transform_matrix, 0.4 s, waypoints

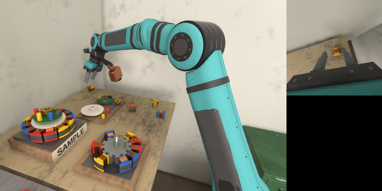R 958 -226 78, 38 8 -92, 21 -98 0, 47. Base. Camera 215 364 408, 49 -77 -42, -83 -56 6
matrix: 0.903 0.208 0.377 0.958 0.192 -0.978 0.079 -0.226 0.385 0.001 -0.923 0.078; gripper: 0.047
base: 0.000 0.000 0.000

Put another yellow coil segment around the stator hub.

matrix: 0.901 0.206 0.381 0.965 0.191 -0.979 0.078 -0.229 0.388 0.003 -0.921 0.058
